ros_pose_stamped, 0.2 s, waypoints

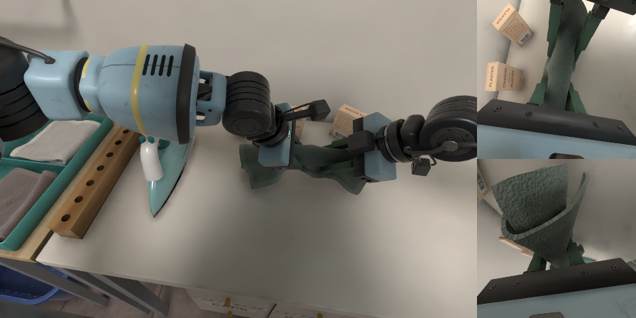R 549 -126 911, 32 57 -76, -92 0 -39, 34. L 548 -61 912, 33 -50 -80, -92 0 -39, 34. Base. Head 9 49. Camera 202 12 1278, 65 10 -75, 15 -99 0
right_pose: {position: {x: 0.5486, y: -0.1256, z: 0.9115}, orientation: {x: -0.704, y: 0.620, z: 0.072, w: 0.339}}
right_gripper: {position: 0.0340}
left_pose: {position: {x: 0.5485, y: -0.0608, z: 0.9120}, orientation: {x: 0.634, y: -0.706, z: 0.312, w: 0.044}}
left_gripper: {position: 0.0341}
base: {forward: 0.0000, left: 0.0000, turn_left: 0.000}
head: {pan: 0.152, tilt: 0.849}

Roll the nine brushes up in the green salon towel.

right_pose: {position: {x: 0.5628, y: -0.1255, z: 0.9135}, orientation: {x: -0.705, y: 0.602, z: 0.031, w: 0.375}}
right_gripper: {position: 0.0335}
left_pose: {position: {x: 0.5626, y: -0.0606, z: 0.9120}, orientation: {x: 0.615, y: -0.707, z: 0.350, w: 0.005}}
left_gripper: {position: 0.0322}
base: {forward: 0.0000, left: 0.0004, turn_left: 0.000}
head: {pan: 0.154, tilt: 0.849}
